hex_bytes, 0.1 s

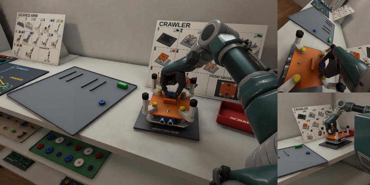R 107 298 475, 0 100 0, -78 0 63, 9, tips 18 30 124, 15 64 124, 7 45 63, -10 42 56, -22 42 51. Camera 377, -1 53 85, 100 1 0

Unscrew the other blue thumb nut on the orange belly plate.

7FC7FE7F47FB7FA97EFF781378B8277ED873826800800800800800800800800800
